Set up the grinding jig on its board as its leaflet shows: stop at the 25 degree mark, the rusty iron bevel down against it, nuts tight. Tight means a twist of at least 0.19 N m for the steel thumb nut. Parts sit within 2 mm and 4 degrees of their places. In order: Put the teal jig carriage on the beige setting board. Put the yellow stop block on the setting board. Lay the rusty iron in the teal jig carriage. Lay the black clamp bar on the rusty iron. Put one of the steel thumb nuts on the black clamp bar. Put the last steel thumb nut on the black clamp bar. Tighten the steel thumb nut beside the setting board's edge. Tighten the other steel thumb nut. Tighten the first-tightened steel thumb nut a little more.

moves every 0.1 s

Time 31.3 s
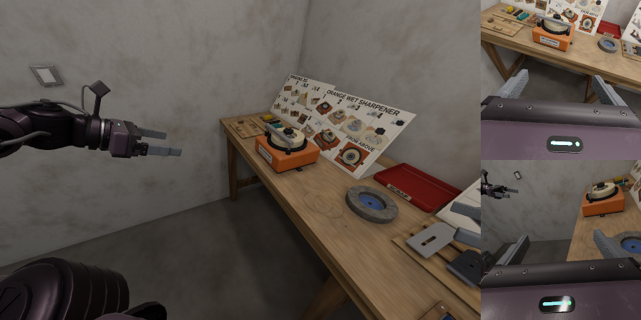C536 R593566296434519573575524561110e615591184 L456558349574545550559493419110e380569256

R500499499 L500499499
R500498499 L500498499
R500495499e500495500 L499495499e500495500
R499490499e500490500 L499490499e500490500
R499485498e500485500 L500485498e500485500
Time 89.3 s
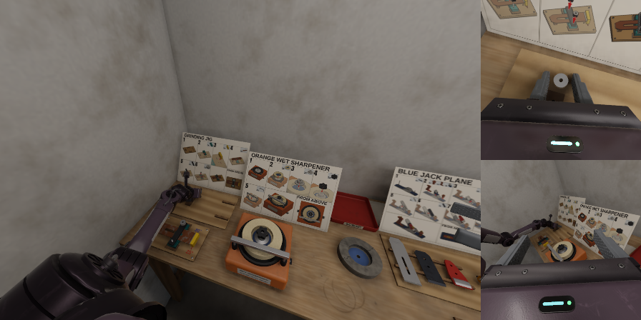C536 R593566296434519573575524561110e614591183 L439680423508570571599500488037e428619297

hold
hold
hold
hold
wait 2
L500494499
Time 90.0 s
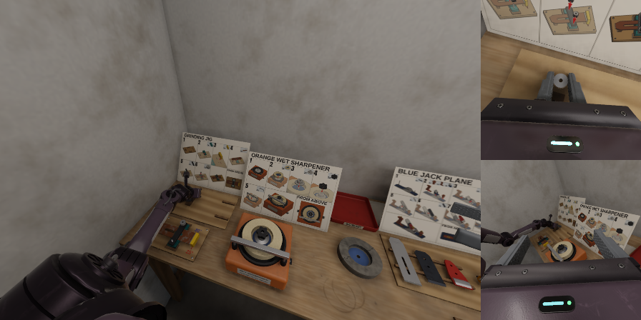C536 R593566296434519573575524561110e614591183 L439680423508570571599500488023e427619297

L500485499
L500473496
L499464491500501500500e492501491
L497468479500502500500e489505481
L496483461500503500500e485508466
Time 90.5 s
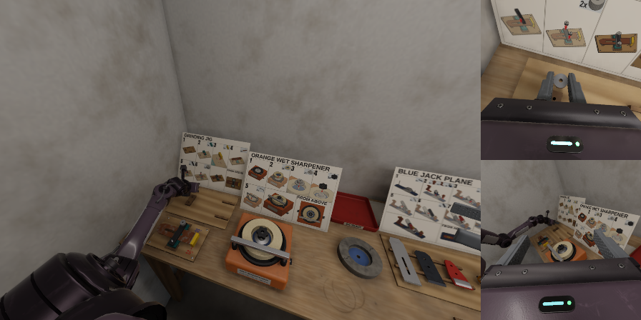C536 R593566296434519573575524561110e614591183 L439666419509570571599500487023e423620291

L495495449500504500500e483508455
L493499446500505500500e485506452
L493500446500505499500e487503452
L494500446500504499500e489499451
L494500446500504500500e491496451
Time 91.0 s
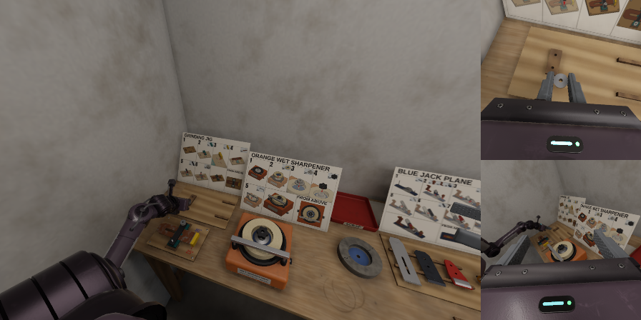C536 R593566296434519573575524562110e615591184 L435665391515569570598500479023e414622265

L494501445500505500500e494493451
L494501445500505500500e496490450
L494500445500505500500e498487451
L494500448500505499500e501485453
L494501452500504499500e503484457
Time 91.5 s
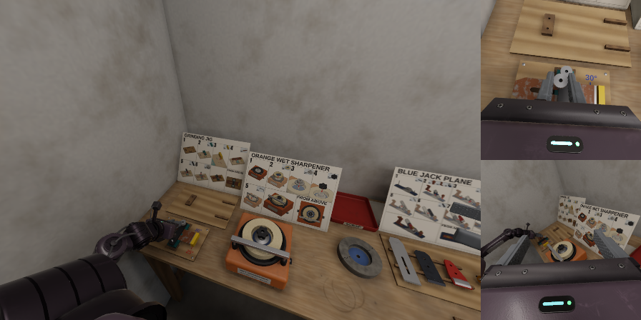C536 R593566296434519573575524562110e615591184 L432665361521569569596500471023e412616237

L495504463500503500500e504486468
L497509478500502500500
L499509490
L499505497
hold
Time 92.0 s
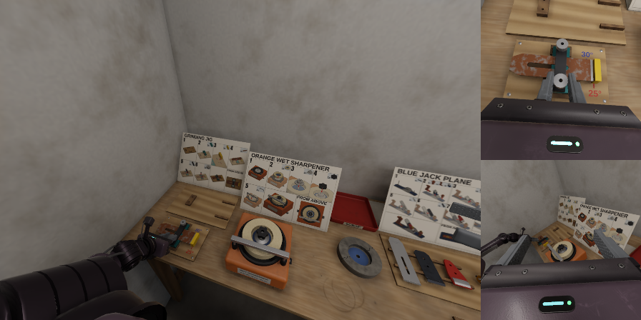C536 R593566296434519573575524561110e615591184 L430668350523569568595500468023e414612228

hold
hold
L499501499
L499503499
L500505500
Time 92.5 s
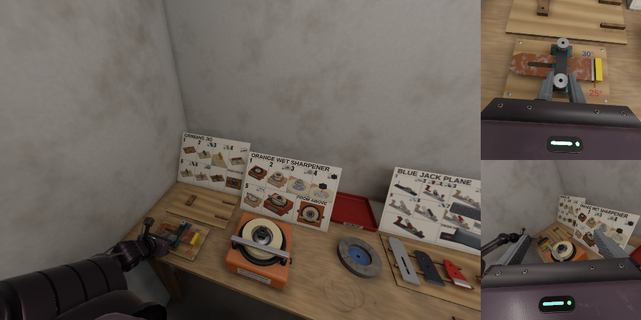C536 R593566296434519573575524561110e615591184 L430669350523569568595500468023e414612228

L500505500
L499505499
L499505499
hold
hold
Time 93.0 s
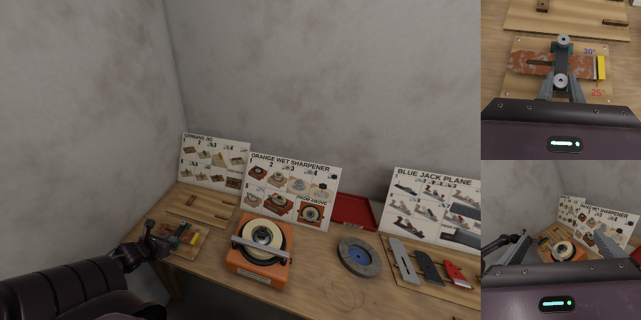C536 R593566296434519573575524561110e615591184 L430672350523569568595500468023e415613228

L500500499500500500515
L500500499500500500510
hold
hold
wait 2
L499500499498500500500
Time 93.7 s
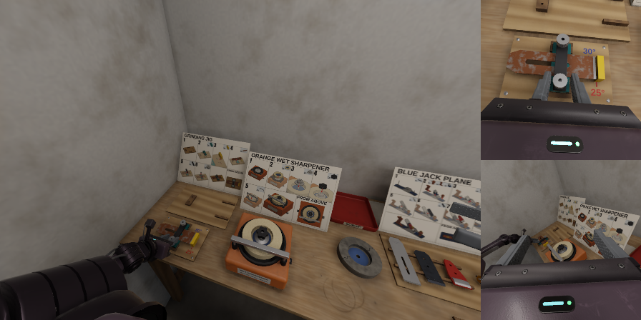C536 R593566296434519573575524561110e615591184 L431672350523570568595500468033e415613228

L499501499494500501500
L499501500491500503500
L499501500488500504500
L500502499486501505500
L499502498485500505500e485502533
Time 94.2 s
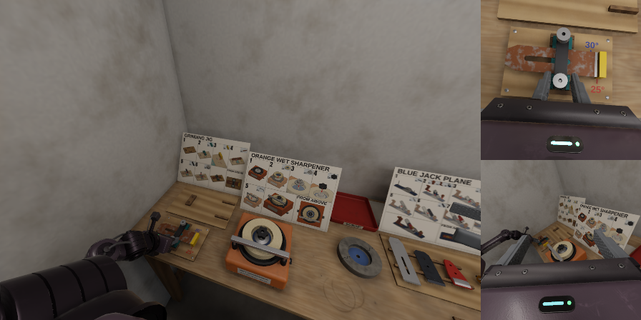C536 R593566296434519573575524561110e615591184 L431673350519582554595500467033e408612237

L499501498484500505500
L499500498484500505500
L499501498484500505500e481492549
L499501498484500505500e479485552
L499500498484501505500e480479555
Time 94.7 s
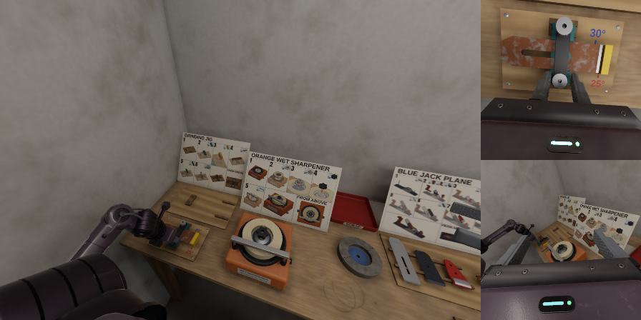C536 R593566296434519573575524561110e615591184 L431673349510596527595500468033e399609260

L499499497484500505500e484475555
L498499497485500505500e487472551
L498499498488500504500e489468545
L499499498491500503500e493473533
L499498497494496502500e497480523
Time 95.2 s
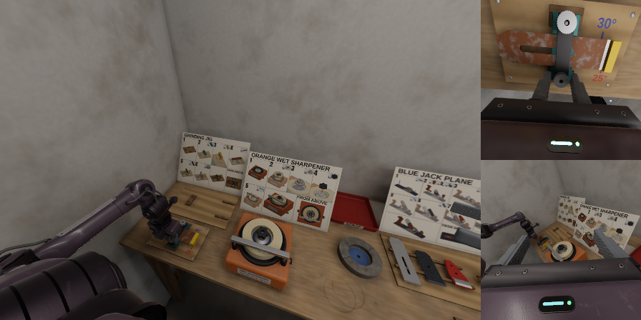C536 R593566296434519573575524561110e615591184 L430673348501600503595500467033e392594284

L499498498497478500500e494477516
L500499499499458500500e492471515
L500500498500450500500e493467516
L500499499500448500500e495468515
L500499499500448499500e498477511
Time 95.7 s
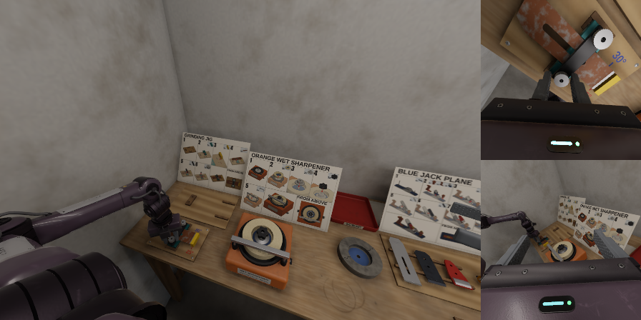C536 R593566296434519573575524561110e615591184 L430673348500600500592500539033e389579293

L501499499501448499500e499488505
L500499498500448500500e500498502
L499498498500448500500e501500502
L500499499500448500500e501500502
L500499499500448500500e501498503
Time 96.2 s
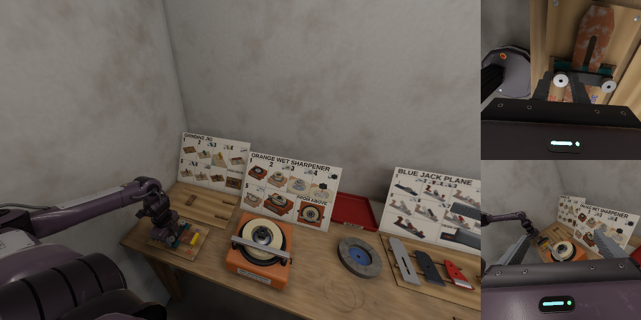C536 R593566296434519573575524561110e615591184 L430673348500600500517500599033e388576294

L500499499500448500500e501502501
L500499498500448500500e500497502
L499499498500448500500
L499499498500448500500e501501501
L500499498500448500500e501498503
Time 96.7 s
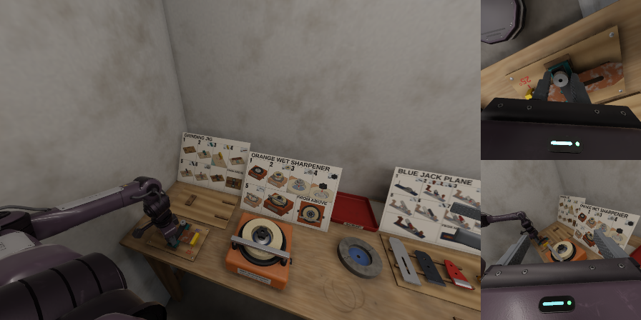C536 R593566296434519573575524561110e615591184 L430673348500600500426500567033e388577293

L499499498500448500500e500495503
L500499499500448499500e500499501
L500499499500452499500e501499502
L500499499500471500500
L499499499500490500500
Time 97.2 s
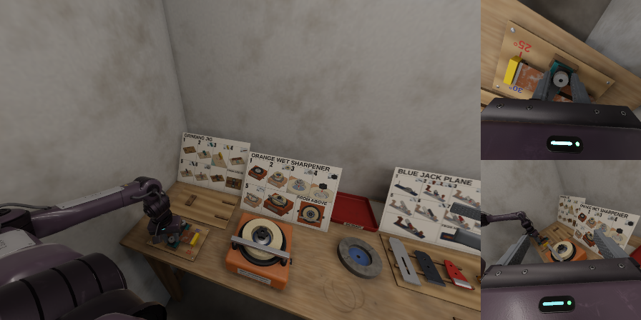C536 R593566296434519573575524561110e615591184 L430674348500600500401500489033e388576294

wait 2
L500499498
hold
L500498498
L500498497
hold
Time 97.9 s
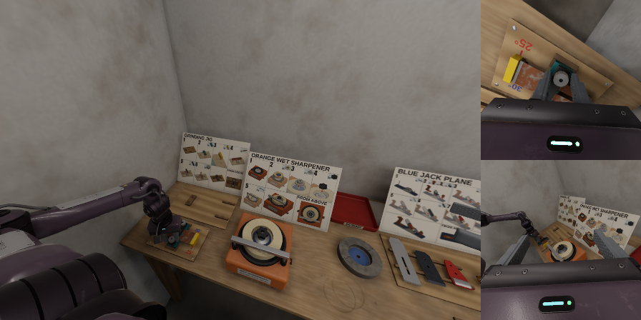C536 R593566296434519573575524561110e615591184 L430673348500600500401500487033e388577293

hold
hold
L500499500500500500467
hold
hold
L499499498500504500500
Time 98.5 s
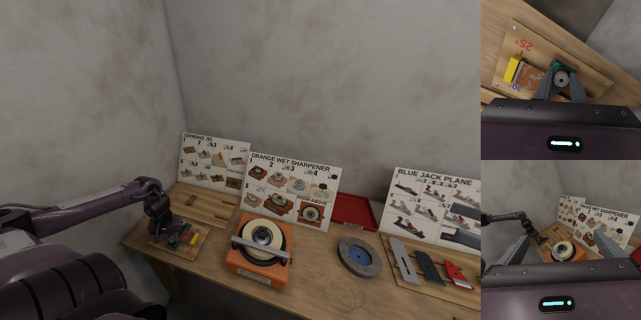C536 R593566296434519573575524561110e615591184 L430673348500600500401500487024e388576294

L500499499500522500500
L500499499500542500500
L500499499501551500500e501484509
L500499498501552500500
L500499498500552500500
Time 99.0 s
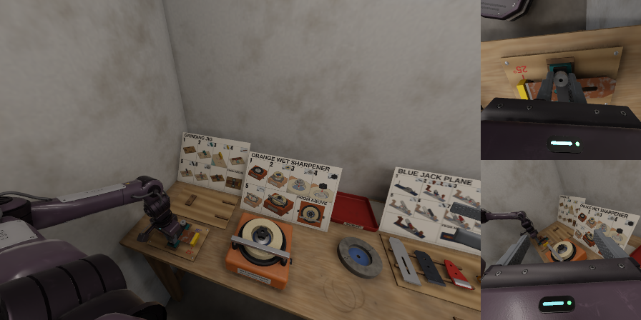C536 R593566296434519573575524561110e615591184 L430673348500600500418500557024e388570297

L500499498500552500500
L500499498500552500500
L500499499500552500500
L500499499500552500500
L500499499500552500500
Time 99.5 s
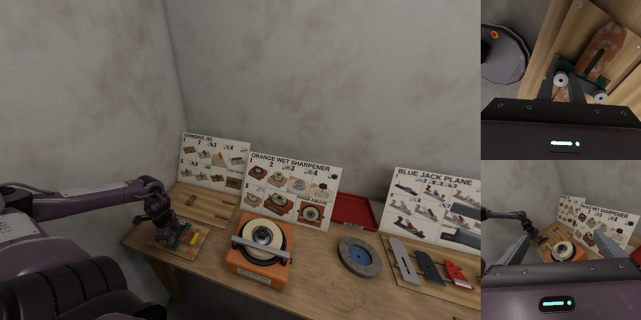C536 R593566296434519573575524561110e615591184 L430673348500600500504500600024e389566299

L500499499500552500500
L500499499500552500500
L500499499500552500500
L500499499500552500500
L500499499500552500500
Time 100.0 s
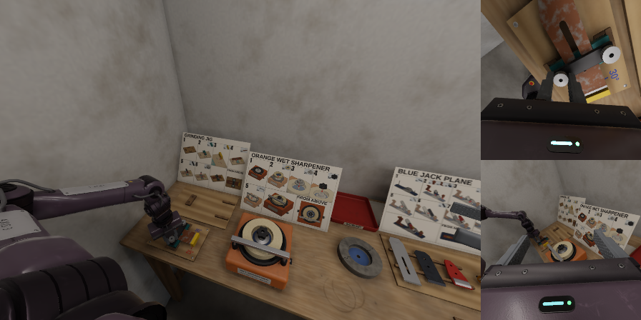C536 R593566296434519573575524561110e615591184 L430673348500600500586500550024e390565300

L500499499500552500500
L500499499500552499500
L500499499500552499500
L500499499500552500500e500502499
L500499499500552500500
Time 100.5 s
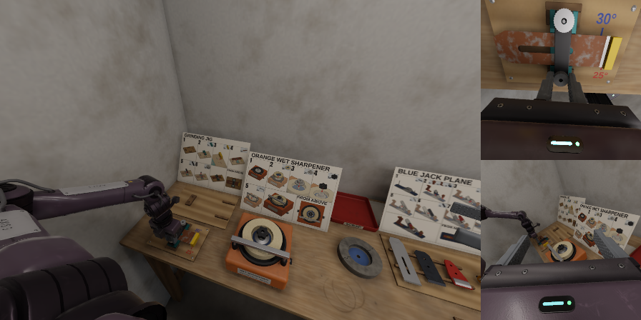C536 R593566296434519573575524561110e615591184 L430673348500600500589500455024e389566300

L500499499500552499500
L500499499500552499500
L500499499500552500500
L500499499500552500500
L500499499500552499500
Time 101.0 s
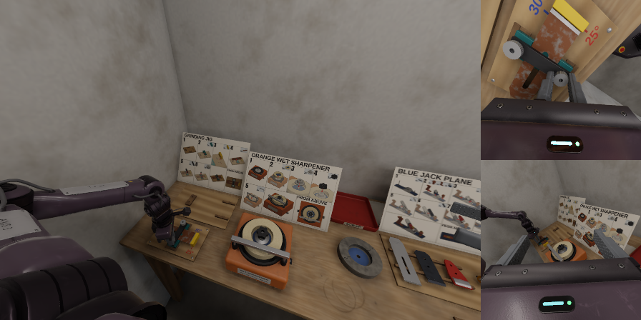C536 R593566296434519573575524561110e615591184 L430673348500600500510500400024e390565300

L500499499500549499500
L500499498500530500500
L500499498500510500500
hold
hold
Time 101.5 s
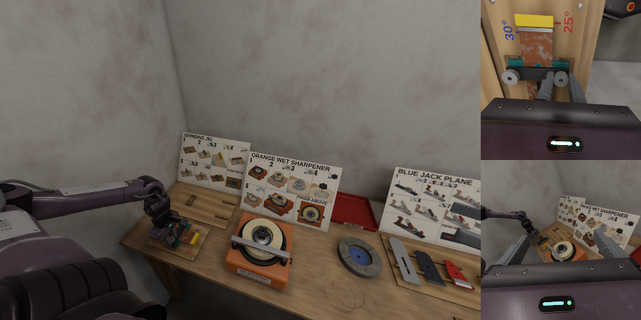C536 R593566296434519573575524561110e615591184 L430673348500600500464500407024e389565299

L500498498500500500515
L500498499500500500507
hold
hold
L500499498
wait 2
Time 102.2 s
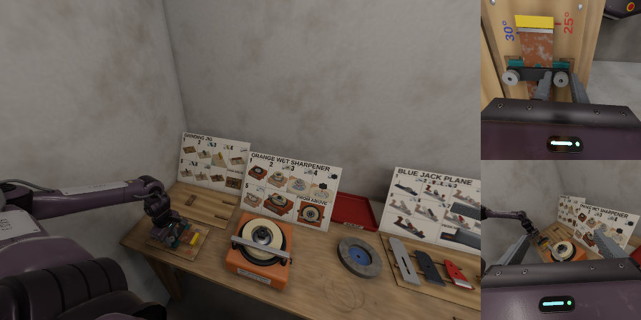C536 R593566296434519573575524561110e615591184 L430673348500600500464500407031e389565300

hold
L500499499500496500500
L500499499500477500500
L499498499501456500500
L499498498501447500500
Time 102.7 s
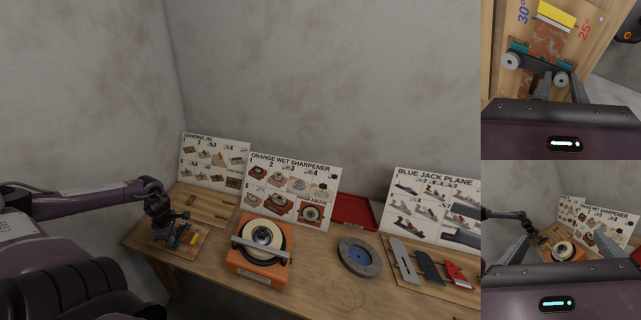C536 R593566296434519573575524561110e615591184 L430673348500600500509500400031e389566299

L500499498500446500500e501499502
L500499499500446500500
L499499499500446500500
L499499498500446500500
L499499498500446500500
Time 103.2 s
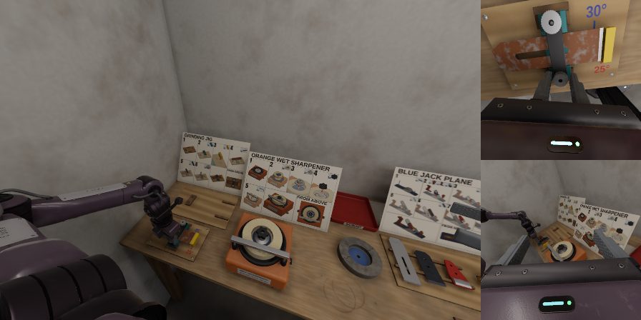C536 R593566296434519573575524561110e615591184 L430673348500600500590500457031e389570297

L499499498500446500500e500508497
L500499498500446500500
L500499499500446500500
L500499499500445500500e500513494
L499499498500446500500e501505499
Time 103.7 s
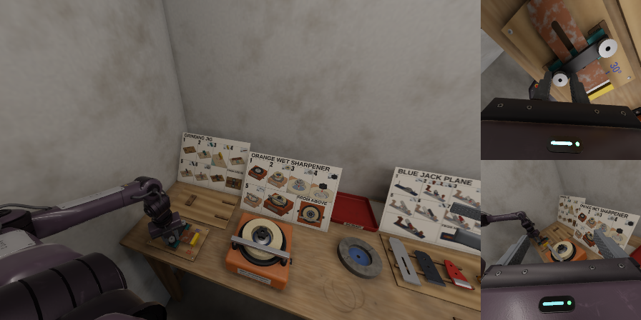C536 R593566296434519573575524561110e615591184 L430673348500600500583500556031e388577294

L499499498500446500500e500497502
L500499498500446500500e501500502
L500499499500446500500e501498503
L500499499500446500500e501500502
L499499498500446500500e501499502
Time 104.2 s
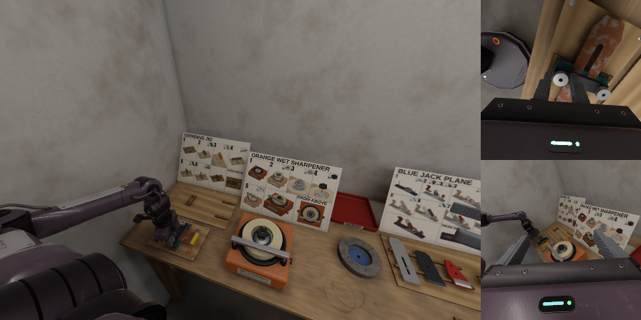C536 R593566296434519573575524561110e615591184 L430673348500600500493500600031e388576294

L499498498500446500500e501500502
L500499498500446500500e501498503
L500499499500445500500e501501502
L499499499500445500500e501500502
L499499498500446500500e501498503
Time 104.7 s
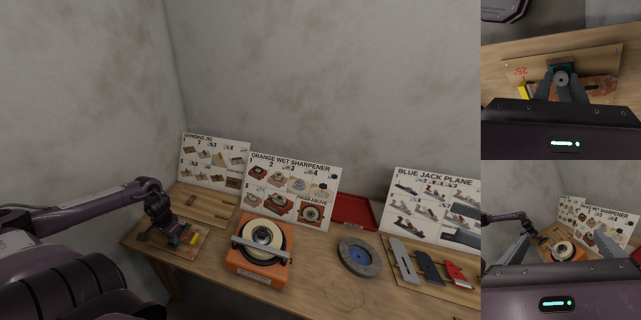C536 R593566296434519573575524561110e615591184 L430673348500600500410500544031e388577294

L500499498500446500500e500499501
L500499498500446499500e501499502
L500499499500446499500e501502500
L499499499500446500500
L499499498500449500500
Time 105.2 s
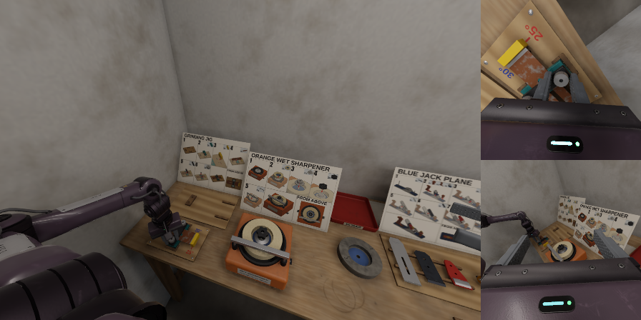C536 R593566296434519573575524561110e615591184 L430674348500600500416500446031e389579293

L500499499500469500500
L500499499500490500500
hold
hold
L500499498500500500469
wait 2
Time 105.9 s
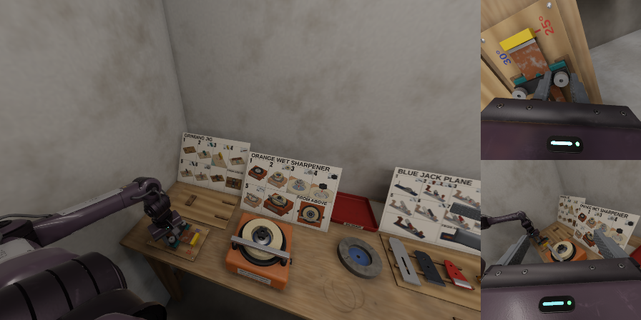C536 R593566296434519573575524561110e615591184 L430673348500600500428500431031e389582292

hold
hold
hold
L500499499500504500500
L500499499500523500500
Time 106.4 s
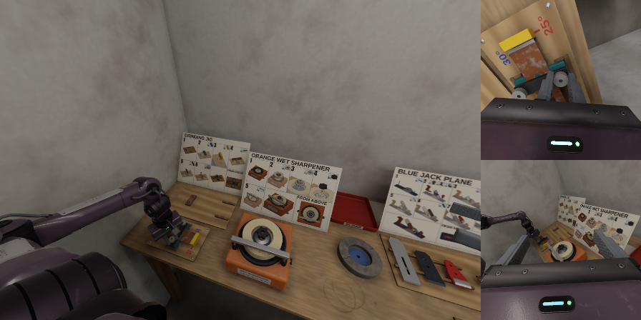C536 R593566296434519573575524561110e615591184 L430673348500600500426500433023e389582292

L499499499501544500500e498483508
L500499499501553500500
L500499499500554500500
L500499500500554500500
L500499499500554500500
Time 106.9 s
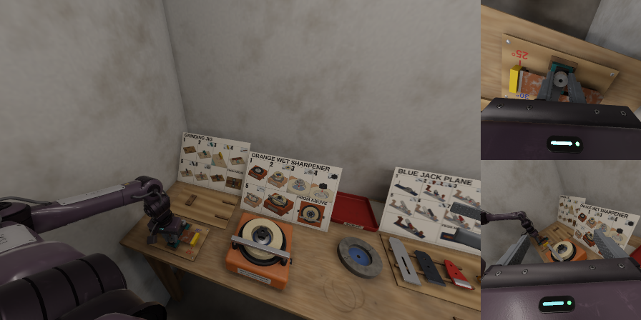C536 R593566296434519573575524561110e615591184 L430673348500600500402500521023e389573296

L500499499500554500500e502483510
L500500499500554500500
L501499499500554500500
L501499499500555500500
L501499499500555499500
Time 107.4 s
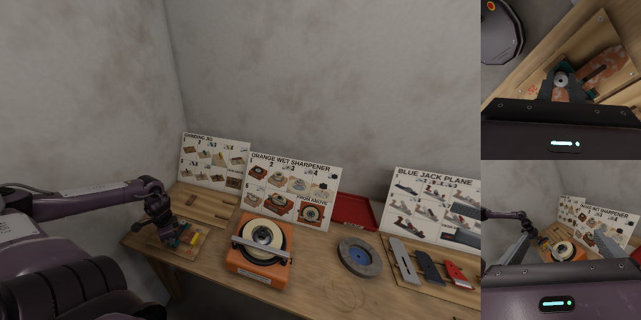C536 R593566296434519573575524561110e615591184 L430673348499600500469500595023e389567299

L501499499500554499500e501492504
L501499499500554500500
L501499498500554500500e501499501
L501499498500554499500
L501499498500554499500
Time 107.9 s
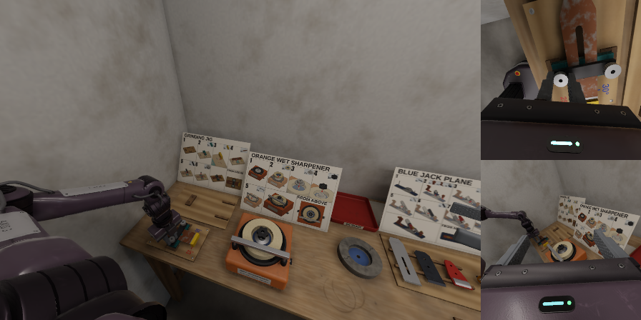C536 R593566296434519573575524561110e615591184 L430673348500600500567500575023e389566299

L501499498500554500500
L501499498500555500500
L501500498500554499500
L500500498500554499500
L500499498500554500500e500502499
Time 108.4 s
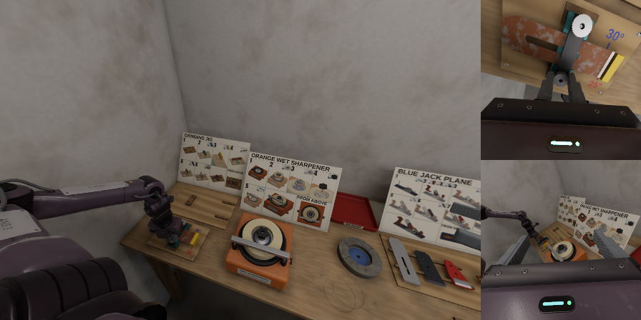C536 R593566296434519573575524561110e615591184 L430674349500600500598500480023e390565300

L500499498500555500500
L500499498500554500500
L500499498500554500500
L500499498500554500500e501500501
L500499498500554500500
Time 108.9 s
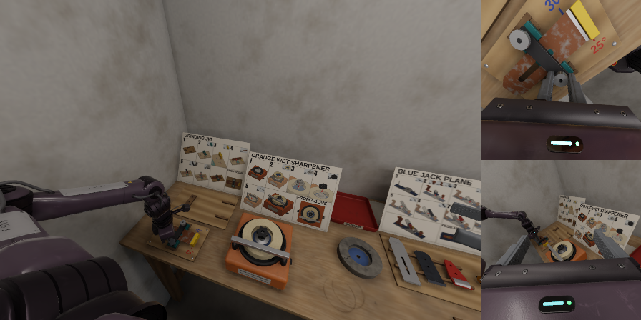C536 R593566296434519573575524561110e615591184 L430674348500600500532500405023e389566299

L499499498500554500500
L499499498500551500500
L499499499500532500500
hold
hold
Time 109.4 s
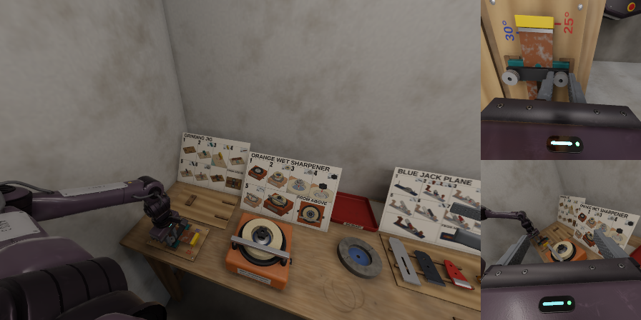C536 R593566296434519573575524561110e615591184 L430674348500600500464500407023e389566299

L500499499500500500500
L500499499500500500515
L499499499500500500508
hold
hold
L500499498500496500500
